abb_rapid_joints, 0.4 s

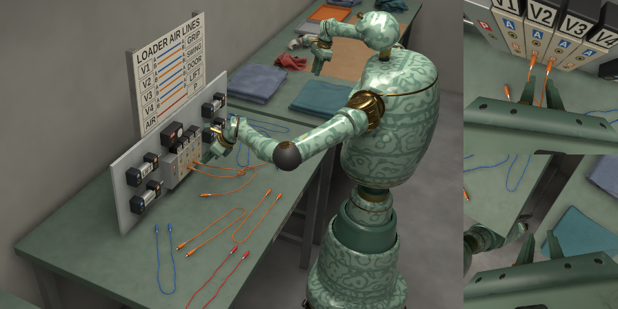R joints 67 77 -49 123 128 -112 35, 400 -337 225, 15 15 -98, 71 -71 0, 26. L joints 74 63 -80 99 68 -66 70, 584 366 116, 59 4 -80, 9 -100 1, 22. Torso joints 359. Base. Camera -201 1751 1234, 36 -74 -57, -89 -45 1
T_ROB_R: MoveAbsJ [66.6,76.8,-49.1,123.0,127.9,-111.7,35.3], vmax, fine, tool0;
T_ROB_R: g_MoveTo 25.6;
T_ROB_L: MoveAbsJ [73.9,62.5,-80.2,99.5,68.3,-66.0,70.4], vmax, fine, tool0;
T_ROB_L: g_MoveTo 21.6;
Set_torso [358.7];
Set_base [0.0,0.0,0.0];

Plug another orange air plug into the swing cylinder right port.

T_ROB_R: MoveAbsJ [66.6,76.8,-49.1,123.0,127.9,-111.8,35.4], vmax, fine, tool0;
T_ROB_L: MoveAbsJ [70.0,67.0,-82.7,104.3,56.7,-77.1,104.1], vmax, fine, tool0;
T_ROB_L: g_MoveTo 25.6;
Set_base [0.1,0.0,0.0];
